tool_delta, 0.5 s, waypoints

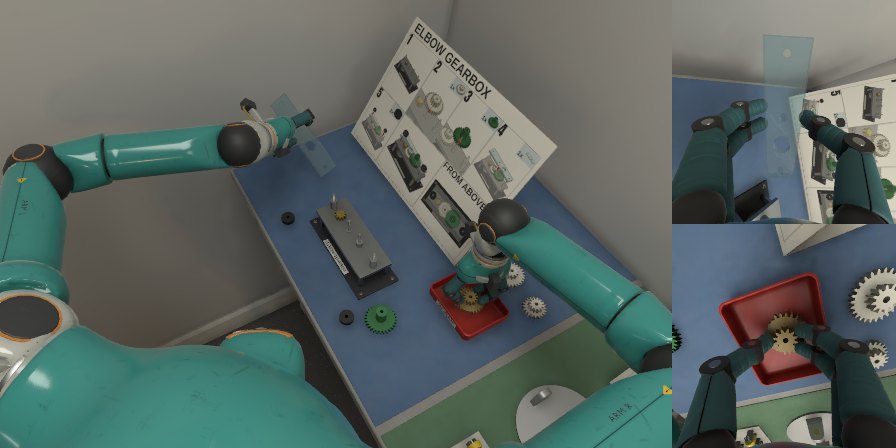R 239 865 456, -1 100 1, 97 1 22, 22, tips 0 -20 145, 12 19 146, -12 19 146. L -84 755 779, 34 58 74, 74 -65 16, 34, tips 0 25 145, 12 -26 146, -12 -26 146. Base. Camera 895, -1 81 58, 100 1 0

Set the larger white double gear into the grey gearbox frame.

R517543467500500445516t500492500i500508500m500508500 L501500499500500500485t500480493i500516495m500516495
